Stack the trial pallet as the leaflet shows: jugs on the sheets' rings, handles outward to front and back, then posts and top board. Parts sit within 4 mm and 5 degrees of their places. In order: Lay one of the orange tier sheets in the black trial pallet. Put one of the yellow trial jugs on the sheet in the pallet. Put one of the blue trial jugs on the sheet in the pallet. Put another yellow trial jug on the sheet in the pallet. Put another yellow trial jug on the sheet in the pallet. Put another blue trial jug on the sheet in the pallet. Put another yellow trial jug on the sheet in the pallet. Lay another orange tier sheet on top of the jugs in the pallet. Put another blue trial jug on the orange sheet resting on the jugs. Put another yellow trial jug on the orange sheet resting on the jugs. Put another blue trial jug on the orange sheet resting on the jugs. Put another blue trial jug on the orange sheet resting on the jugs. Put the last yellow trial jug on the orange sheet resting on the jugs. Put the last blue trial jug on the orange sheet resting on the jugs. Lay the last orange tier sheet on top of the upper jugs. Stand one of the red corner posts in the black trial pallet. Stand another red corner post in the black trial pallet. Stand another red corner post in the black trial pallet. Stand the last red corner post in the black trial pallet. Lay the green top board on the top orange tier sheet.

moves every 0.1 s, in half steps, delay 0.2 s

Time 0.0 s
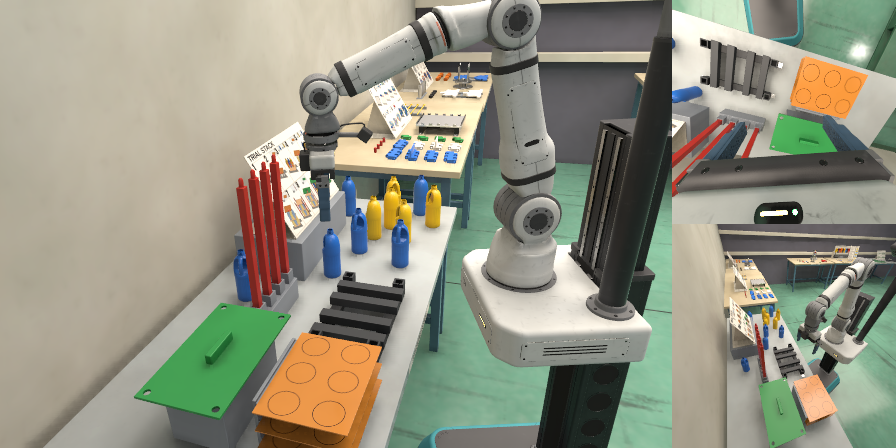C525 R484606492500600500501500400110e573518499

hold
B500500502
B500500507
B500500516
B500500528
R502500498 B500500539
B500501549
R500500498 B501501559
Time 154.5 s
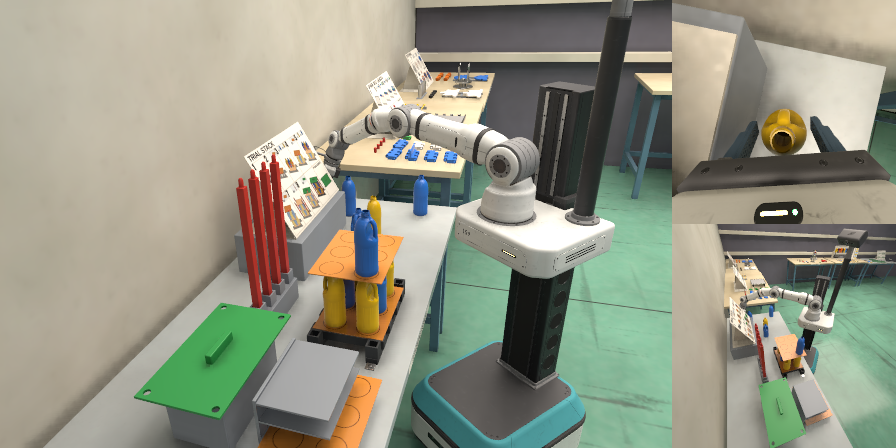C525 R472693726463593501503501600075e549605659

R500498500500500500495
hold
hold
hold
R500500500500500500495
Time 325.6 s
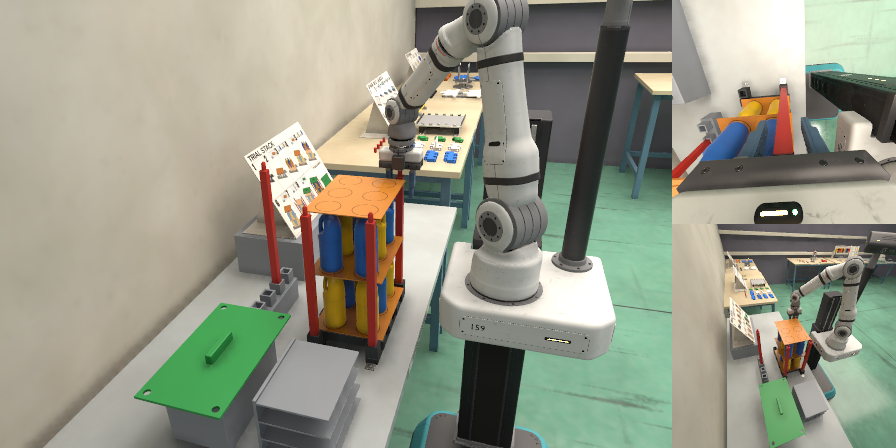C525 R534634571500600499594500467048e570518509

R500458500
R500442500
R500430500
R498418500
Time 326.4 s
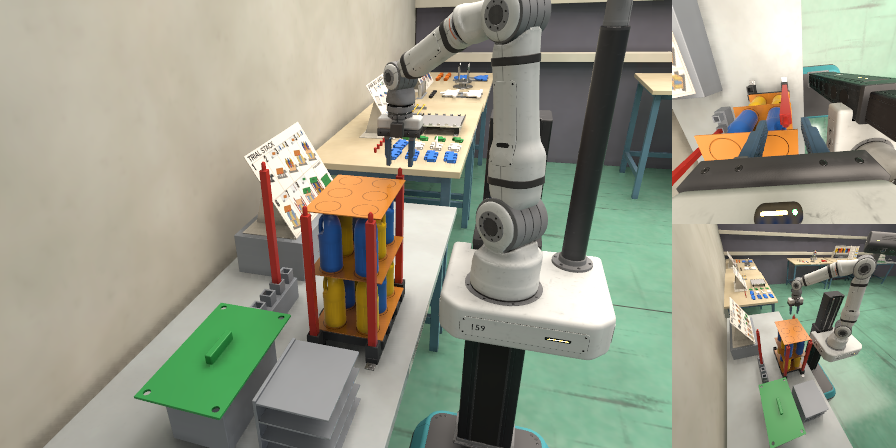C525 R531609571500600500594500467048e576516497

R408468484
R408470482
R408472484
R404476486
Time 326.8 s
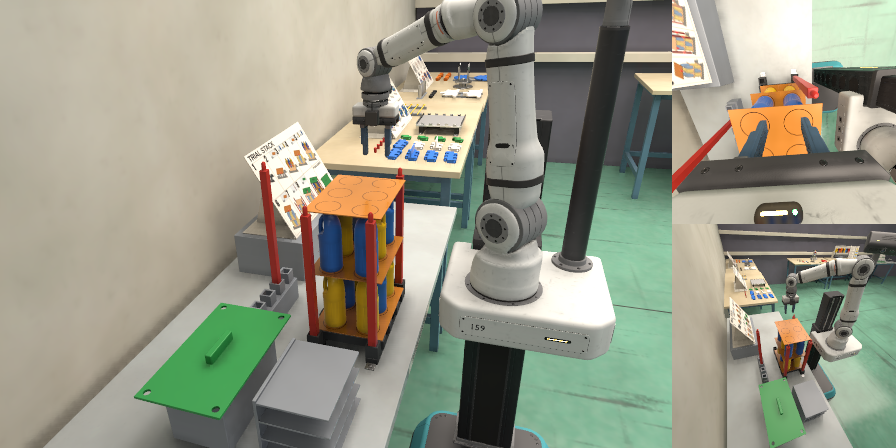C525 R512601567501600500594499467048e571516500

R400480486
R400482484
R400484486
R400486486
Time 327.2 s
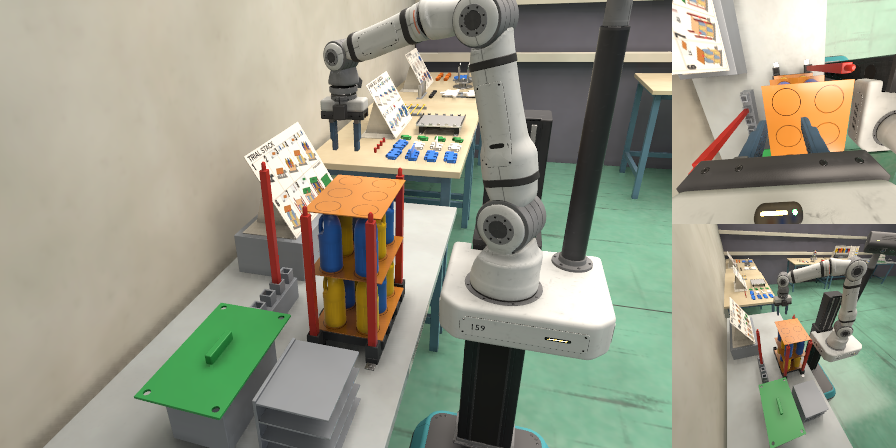C525 R495597565501600500594499467048e564518504

R400488486
R400488484
R402488482
R402490482
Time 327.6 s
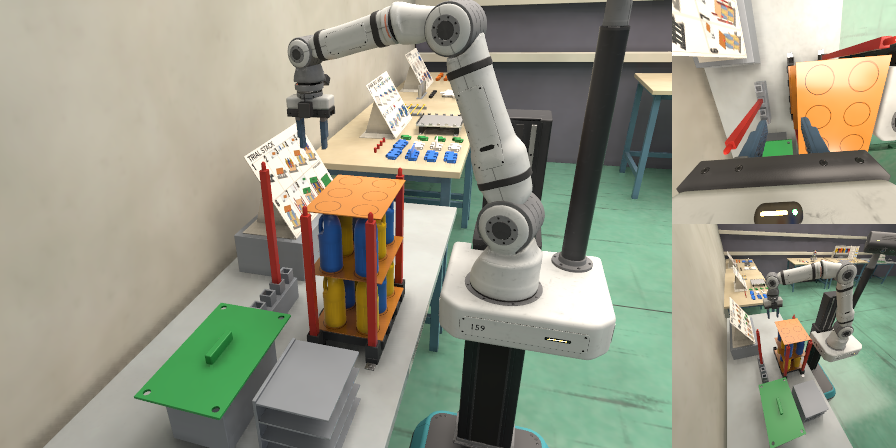C525 R474594562501600500594499467048e552522509

R402496484
R406510488
R414528494
R442554496
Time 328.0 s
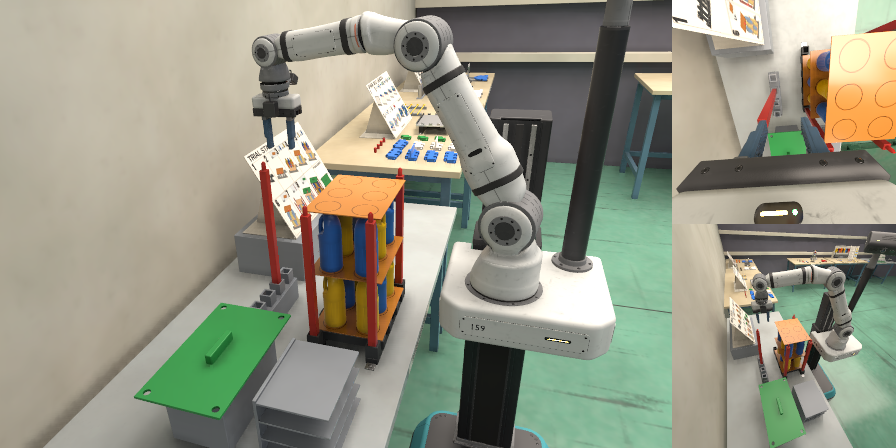C525 R454593558501600500594499467048e537529513

R472576498
R494580496
R500572496
R500558498
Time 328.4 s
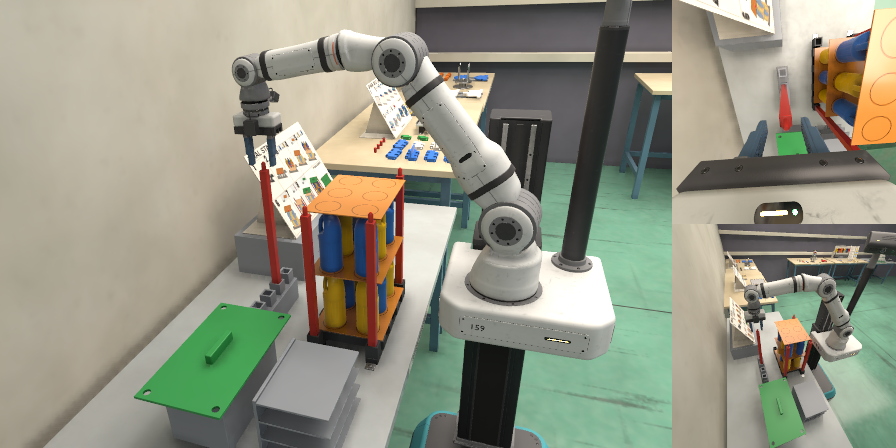C525 R443605557501600500594499467048e526536516

R502544500
R502530502
R502520500
hold
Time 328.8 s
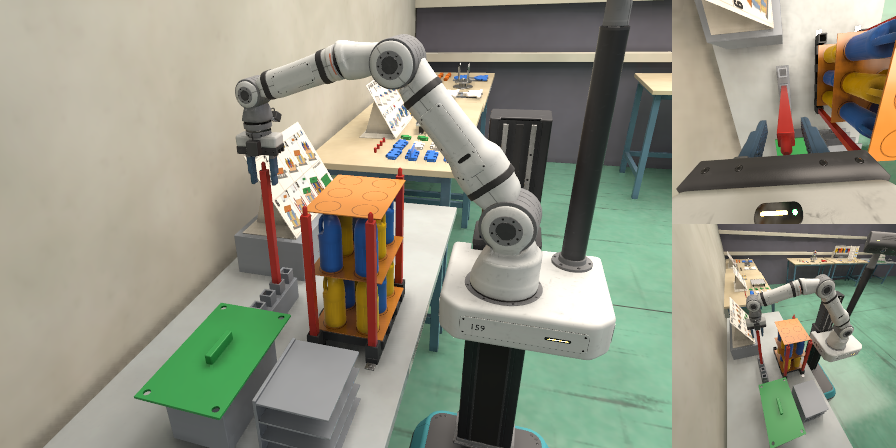C525 R444617557500600500594500467048e525538517

R500502500
hold
R500500500500500500494
hold
hold
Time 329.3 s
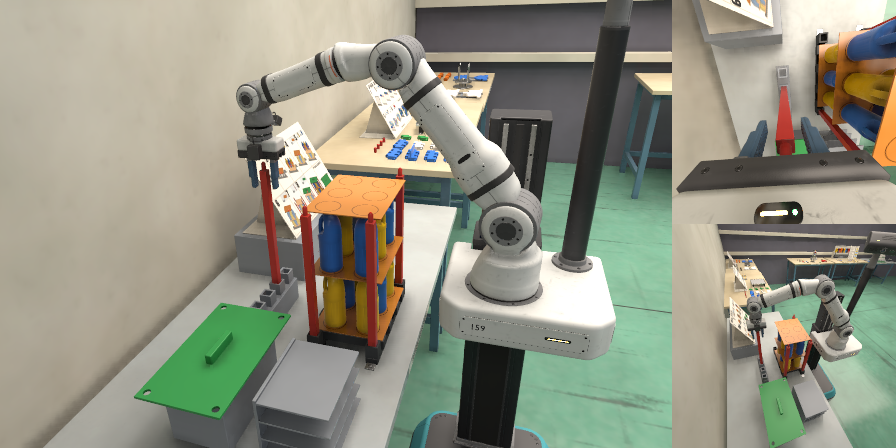C525 R444618557500600500594500467048e525538517

R500500500500500500494
hold
R500500500500500500494
hold
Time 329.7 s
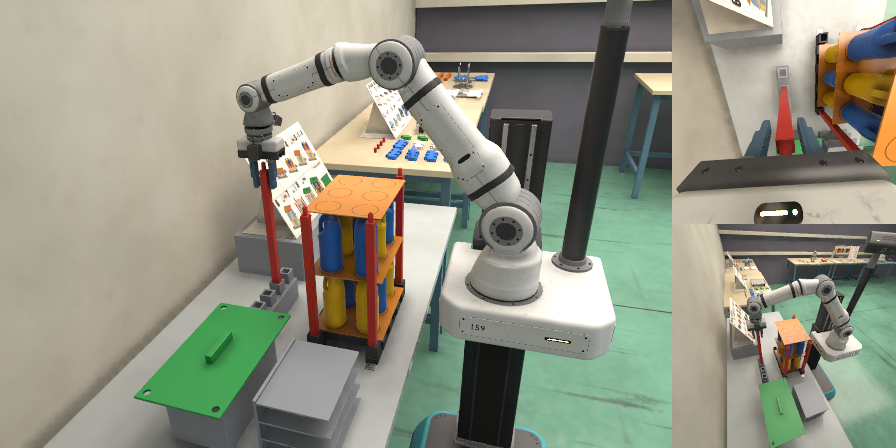C525 R444618557500600500594500467036e525538517

R500500500500500500494
hold
R500500500500500500494
hold
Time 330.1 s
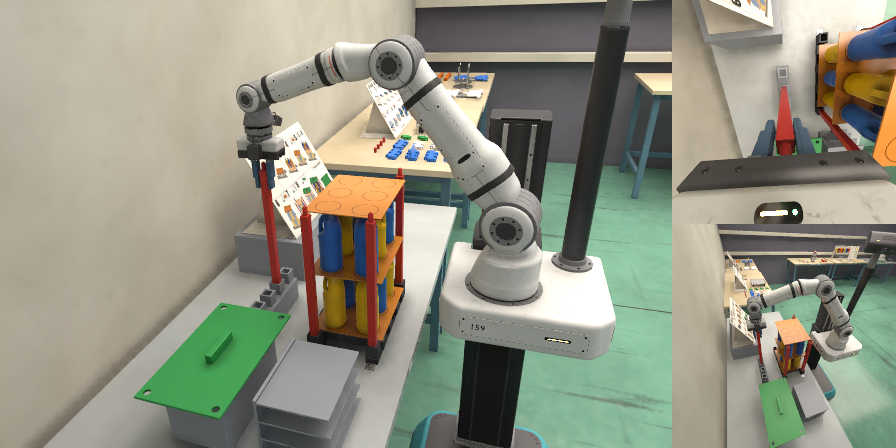C525 R444618557500600500594500467024e525538517

R500498500500500500494
hold
R500500500500500500494
hold
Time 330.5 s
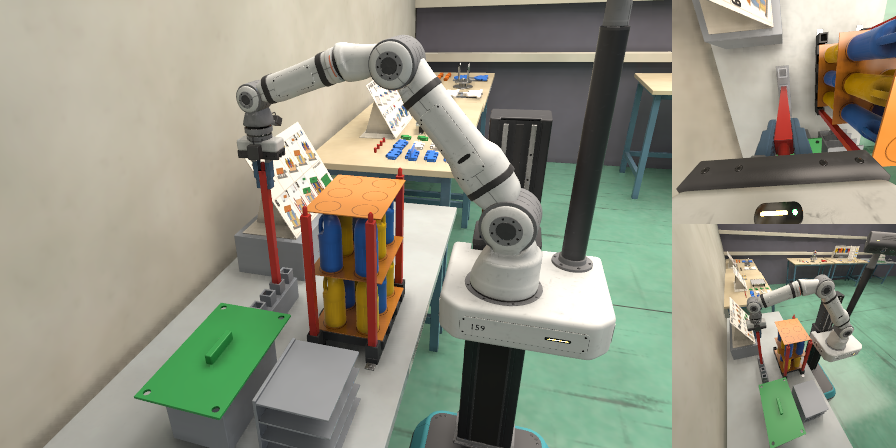C525 R444618557500600500594500467020e525538517

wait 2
R500494500
R500486498
R502474498
R502466500
R500456500
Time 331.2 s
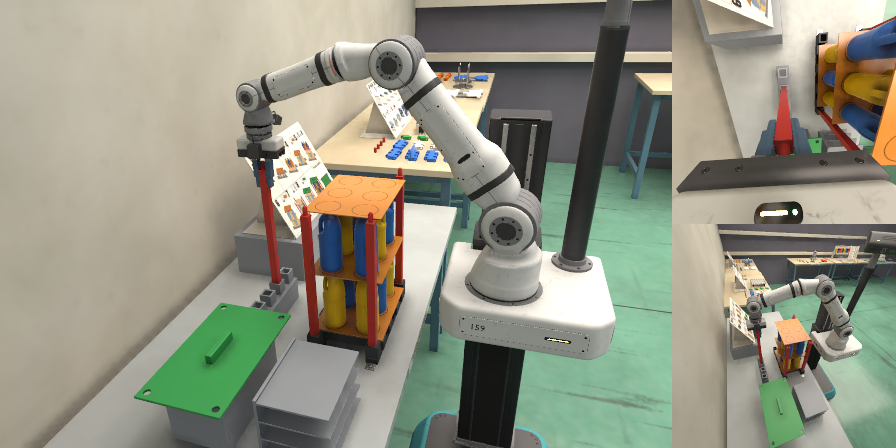C525 R444617557500600500594499467020e525538517

R498450500
R502444502
R512446510
R532462524
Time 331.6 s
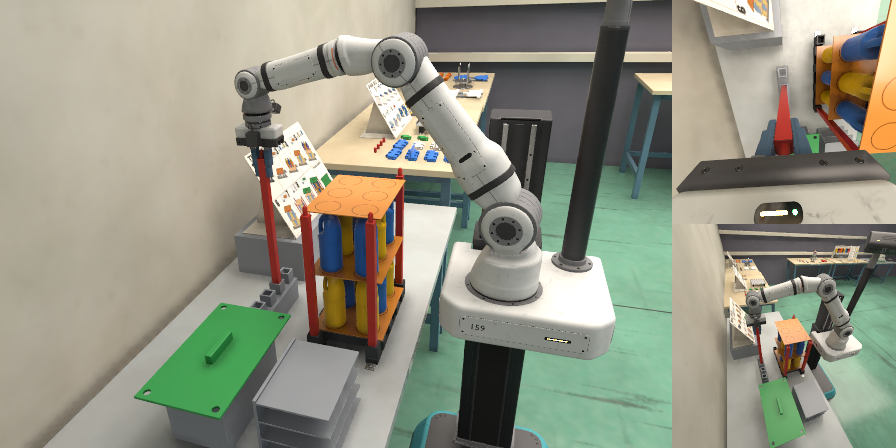C525 R444607557500600500594499467020e527536516

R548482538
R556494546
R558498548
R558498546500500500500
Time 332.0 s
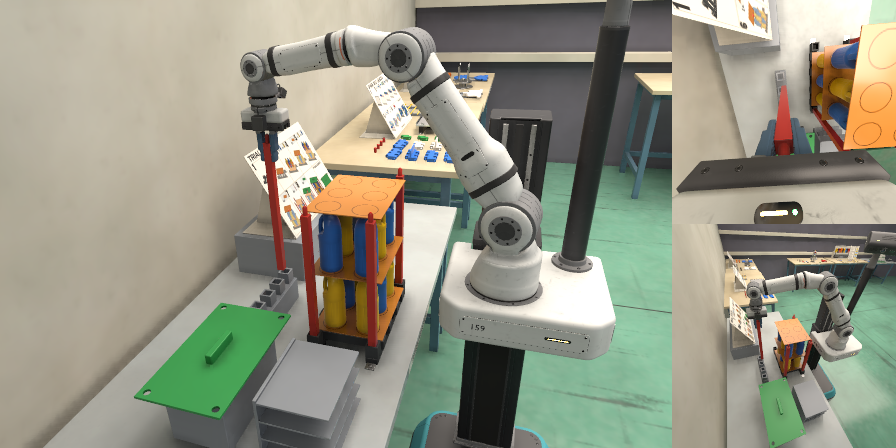C525 R451601563500600500594500467020e532533517

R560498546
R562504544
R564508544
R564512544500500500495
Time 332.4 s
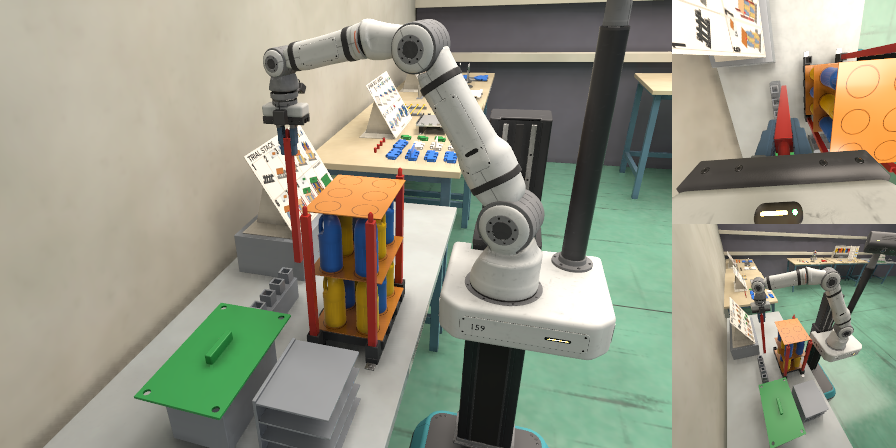C525 R461600571500600499594500467020e538531519

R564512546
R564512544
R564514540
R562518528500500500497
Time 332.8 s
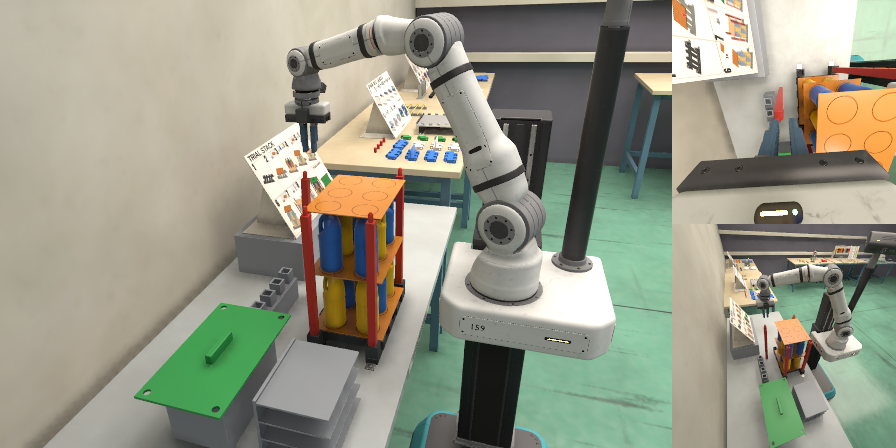C525 R476603582499600499594500467007e546528521

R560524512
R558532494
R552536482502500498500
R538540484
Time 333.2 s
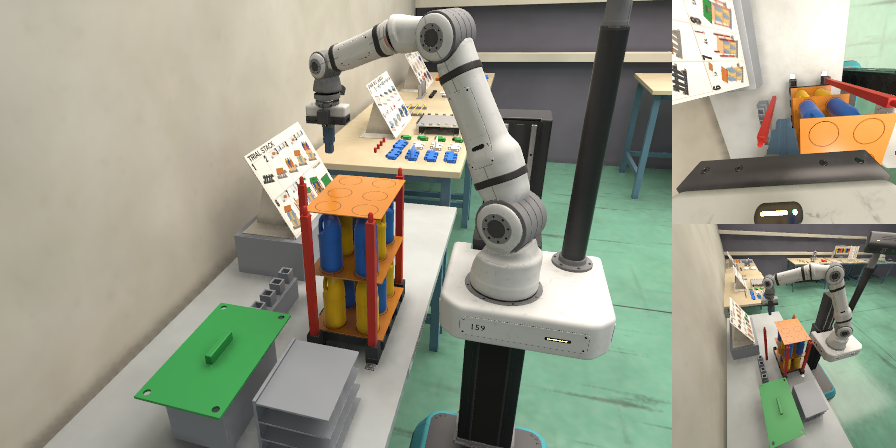C525 R488607587499600499594500467000e550526522

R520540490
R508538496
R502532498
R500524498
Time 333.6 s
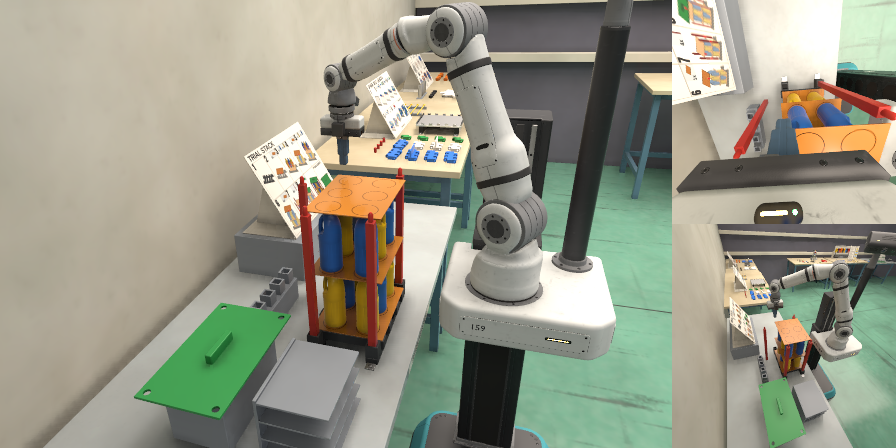C525 R496615584500600500594500467000e554524519

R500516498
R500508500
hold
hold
